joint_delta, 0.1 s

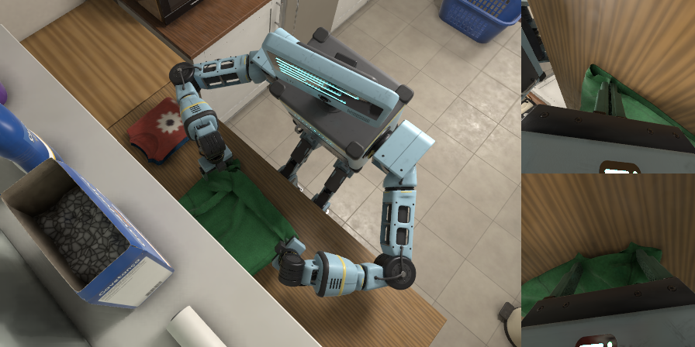R joints 91 49 -71 124 78 -99 -8, 405 -208 916, 0 0 -100, -98 18 0, 96. L joints 89 42 -67 98 106 -95 -31, 430 160 919, -41 -37 -83, 90 -1 -44, 2. Torso joints 430. Base. Camera 691 258 2134, -29 -26 -92, -69 72 2

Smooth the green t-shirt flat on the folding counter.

R498506500496498504491505 L500500499500499500500498
